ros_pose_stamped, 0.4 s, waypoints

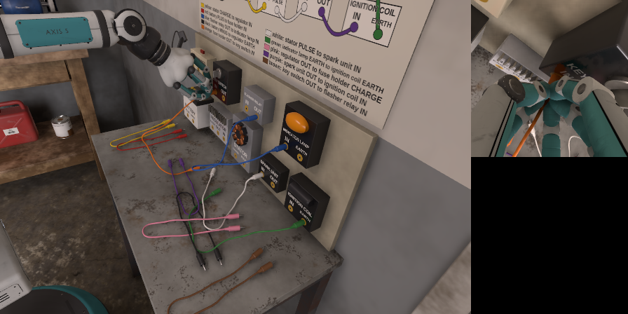R 714 -118 210, 67 -28 -69, -45 -89 -9, 5, tips 0 -10 145, 9 -3 145, 4 8 144, -5 11 145, -11 -6 145. Base. Camera 216 -711 553, 59 55 -59, 71 -70 5
pose: {position: {x: 0.7143, y: -0.1177, z: 0.2104}, orientation: {x: 0.889, y: -0.230, z: 0.393, w: 0.054}}
gripper: {position: 0.0047}
thumb: {thumb_x: 0.0000, thumb_y: -0.0100, thumb_z: 0.1451}
index: {index_x: 0.0094, index_y: -0.0027, index_z: 0.1452}
middle: {middle_x: 0.0040, middle_y: 0.0078, middle_z: 0.1444}
ring: {ring_x: -0.0053, ring_y: 0.0112, ring_z: 0.1447}
little: {little_x: -0.0109, little_y: -0.0064, little_z: 0.1450}
base: {forward: 0.0000, left: 0.0000, turn_left: 0.000}

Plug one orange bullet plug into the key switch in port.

pose: {position: {x: 0.7117, y: -0.1165, z: 0.2105}, orientation: {x: 0.889, y: -0.230, z: 0.392, w: 0.054}}
gripper: {position: 0.0018}
thumb: {thumb_x: 0.0000, thumb_y: -0.0108, thumb_z: 0.1453}
index: {index_x: 0.0083, index_y: -0.0027, index_z: 0.1446}
middle: {middle_x: 0.0059, middle_y: 0.0076, middle_z: 0.1448}
ring: {ring_x: -0.0059, ring_y: 0.0090, ring_z: 0.1448}
little: {little_x: -0.0094, little_y: -0.0032, little_z: 0.1445}
